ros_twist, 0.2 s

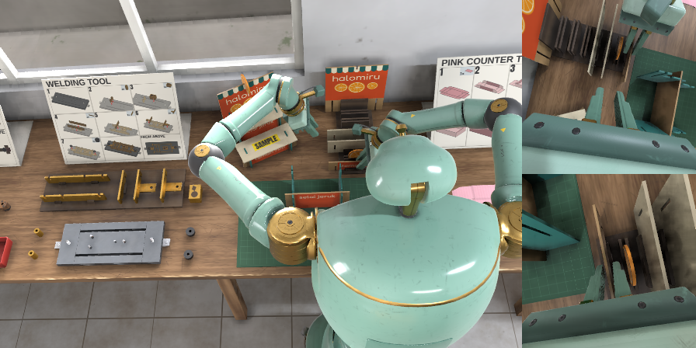R 470 36 42, 0 42 -91, 100 0 0, 15. L 518 178 165, -1 -43 -90, -100 0 1, 20. Base. Camera -429 197 1507, 51 9 -86, 1 -100 -10

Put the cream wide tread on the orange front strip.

right_twist: {linear: {x: -0.003, y: -0.002, z: -0.003}, angular: {x: 0.00, y: 0.01, z: -0.04}}
right_gripper: {position: 0.000}
left_twist: {linear: {x: 0.124, y: -0.178, z: -0.051}, angular: {x: 0.04, y: 0.00, z: -0.06}}
left_gripper: {position: 0.020}
cmd_vel: {linear: {x: 0.000, y: 0.000}, angular: {z: 0.00}}
